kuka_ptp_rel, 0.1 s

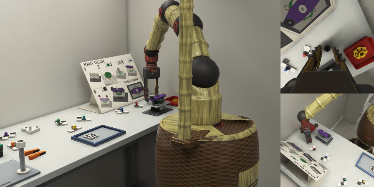R joints 35 43 24 61 1 52 -4, 636 -417 41, 1 0 -100, -52 -85 -1, 42. Torso joints 244. Camera -708 1163 599, 65 -72 -25, -74 -67 -1

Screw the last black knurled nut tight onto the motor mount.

PTP_REL {A1 -0.07, A2 0.25, A3 0.16, A4 -0.04, A5 0.00, A6 -0.38, A7 0.07}
GRIP(13.6)
